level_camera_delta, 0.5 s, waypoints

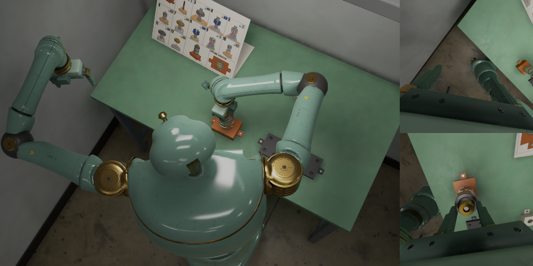R -42 1538 628, 0 100 0, 47 0 88, 44. L -539 1298 657, 0 100 0, 100 0 0, 110. Base. Camera 2548, -9 94 34, 100 9 0

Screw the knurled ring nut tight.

R500501500500446501500 L500500500 B500500500
